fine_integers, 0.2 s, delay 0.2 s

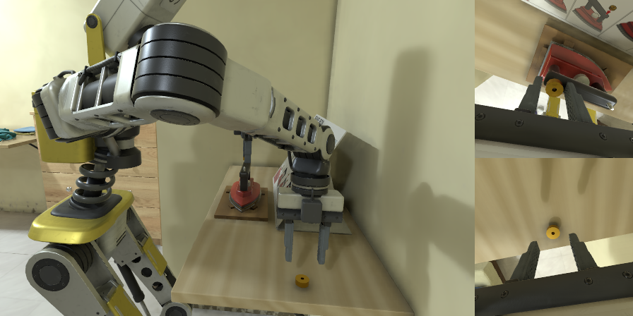R 461 -233 62, -1 -11 -99, 100 -8 0, 48. L 357 217 132, 0 0 -100, 9 -100 0, 36. Base. Camera 340 -710 363, -2 97 -24, 100 2 2
46068,-23339,6174,22559,20814,-1256,4780,35663,21699,13215,31332,1486,-11,3617,0,0,0

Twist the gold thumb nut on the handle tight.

46059,-23342,6149,22556,20810,-1256,4780,35606,21698,13211,27328,15404,20,3617,2,-1,-2
